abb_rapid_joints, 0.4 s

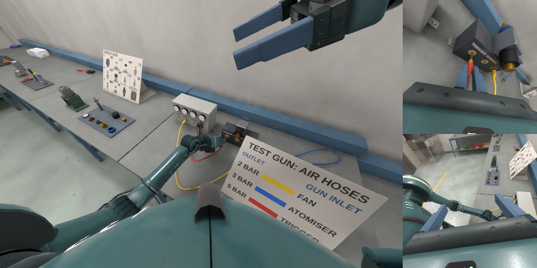R joints 93 53 -52 121 -57 60 -8, 345 -46 520, 11 89 -45, 99 -11 3, 110. L joints 23 3 -37 82 -145 43 18, 542 -79 58, 52 -67 -53, -38 -74 55, 12. Torso joints 505. Base. Head 3 47. Camera 109 4 572, 68 3 -73, 5 -100 0
T_ROB_R: MoveAbsJ [93.5,53.0,-51.8,121.2,-57.4,60.0,-7.7], vmax, fine, tool0;
T_ROB_R: g_MoveTo 110.0;
T_ROB_L: MoveAbsJ [23.4,2.8,-36.8,81.5,-144.6,43.5,18.1], vmax, fine, tool0;
T_ROB_L: g_MoveTo 11.9;
Set_torso [504.6];
Set_base [0.0,0.0,0.0];
Set_head [2.6,47.0];

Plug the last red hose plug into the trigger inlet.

T_ROB_R: MoveAbsJ [93.4,53.1,-51.8,121.1,-57.3,60.0,-7.9], vmax, fine, tool0;
T_ROB_L: MoveAbsJ [25.3,1.6,-36.9,78.3,-143.9,42.7,17.4], vmax, fine, tool0;
T_ROB_L: g_MoveTo 0.0;
Set_base [0.1,0.0,0.0];
Set_head [2.7,46.9];
